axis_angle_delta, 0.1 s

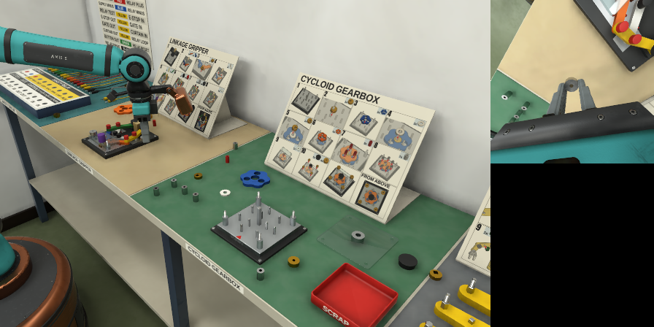R 411 -473 937, 0 0 -100, 80 60 0, 23. Base. Camera -473 -1258 1498, 77 39 -50, 44 -90 0

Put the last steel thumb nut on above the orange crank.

position: -0.5 7.0 0.0; rotation: 0.01 0.12 0.99 0.5; gripper: 0.0
base: 0.0 0.0 0.0
